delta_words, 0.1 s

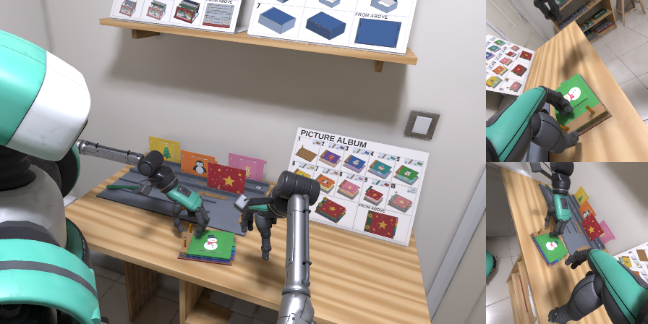R 70 512 615, 0 100 -2, -39 2 92, 86, tips 16 -4 124, 24 97 126, 6 97 125, -10 41 66, -21 39 60. L -108 631 786, 4 100 -4, -99 4 13, 35, tips 15 -23 124, 24 -72 125, 7 -74 126, -10 -41 65, -22 -39 60. Base. Camera 679, 3 45 89, 100 -8 0

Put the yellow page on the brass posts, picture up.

R right 0 close 1t500500500i500500500m500500500r500500500l501500500 L left 5 up 28 away 19 tipnear 1 ccw 3 close 6t500497500i500504500m500505499r500500500l501499499 B500500500
